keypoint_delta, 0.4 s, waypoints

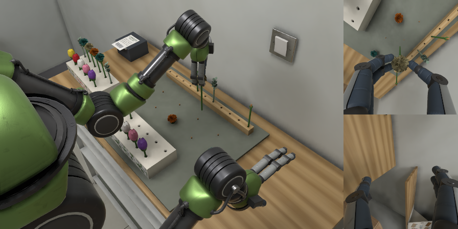R 186 675 438, 73 47 50, 34 -88 33, 126, tips 0 -75 146, 12 74 147, -12 74 147. L 40 675 845, 1 100 1, 28 -1 96, 29, tips 0 24 145, 12 -22 146, -12 -23 146. Base. Camera 909, -6 70 71, 100 8 0

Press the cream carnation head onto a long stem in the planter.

R500500500i500500500m500500500 L320495464493500485502499513t500487496i500511496m500512496 B500500500
